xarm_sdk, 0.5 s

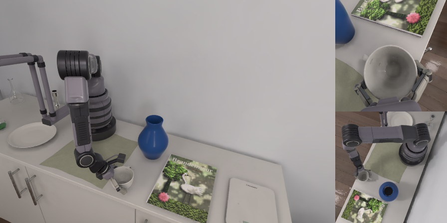R 309 -263 25, 46 38 -80, 63 -78 -1, 92. Camera 597 -736 664, -25 83 -51, 94 33 8
arm.set_servo_cartesian([309.1, -263.0, 24.7, -179.3, -36.5, 38.6])
arm.set_gripper_position(850)

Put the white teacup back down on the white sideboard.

arm.set_servo_cartesian([305.0, -267.5, 58.5, -179.1, -36.6, 38.6])
